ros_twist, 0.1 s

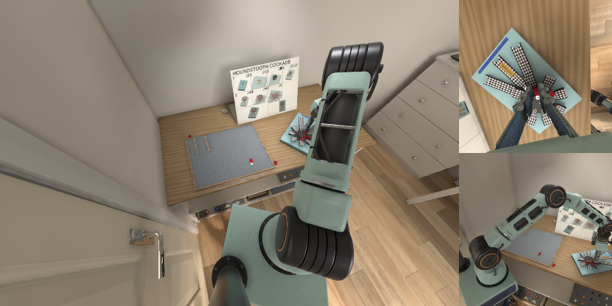R 623 -164 65, 3 -1 -100, -81 -59 -1, 15. Base. Camera -14 150 730, 50 11 -86, 22 -98 0

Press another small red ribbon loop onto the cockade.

twist: {linear: {x: -0.005, y: -0.001, z: -0.012}, angular: {x: -0.04, y: -0.05, z: 0.00}}
gripper: {position: 0.000}
cmd_vel: {linear: {x: 0.000, y: 0.000}, angular: {z: 0.00}}
